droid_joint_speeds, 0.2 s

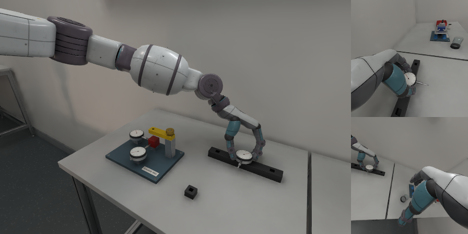R joints 78 62 -51 123 -124 86 -128, 655 -273 297, 0 0 -100, 100 0 0, 119, tips 21 -13 152, 30 130 154, 6 130 155. L joints 95 29 -100 68 114 -34 -4, 843 18 49, -23 -33 -91, -83 56 1, 48, tips 21 -24 153, 30 -92 154, 6 -93 154. Torso joints 521. Camera 364 -251 439, 53 72 -45, 81 -59 0

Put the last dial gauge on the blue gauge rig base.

[0.01, 0.00, 0.00, 0.01, 0.00, 0.01, 0.01, 0.00, 0.000, 0.000, 0.000, 0.000, 0.000, 0.000, 0.000, 0.000, 0.000, 0.38, 0.22, -0.27, 0.48, -0.23, 0.19, 0.38, 0.72, 0.005, -0.019, -0.007, 0.003, 0.018, -0.006, 0.000, 0.018, -0.004, -0.001]
